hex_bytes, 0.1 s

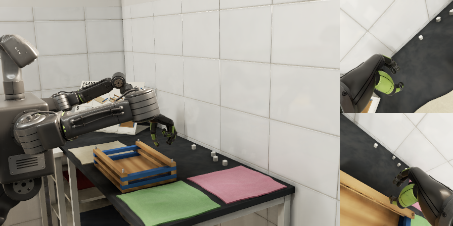R -40 434 1460, 3 100 2, 88 -4 46, 34, tips 15 22 124, 24 72 125, 7 71 125, -10 40 66, -21 39 59. L -141 420 1806, 0 100 0, -93 0 -36, 32, tips 15 -23 124, 23 -70 125, 6 -70 125, -10 -40 66, -21 -39 60. Base. Camera 549, -1 21 98, 100 3 0

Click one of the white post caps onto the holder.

8007F07F67F4801800A498008008008008008008008008008008008008008008008028117F580C7FE800A928008008008008008008008008008008008008008008008AB800800
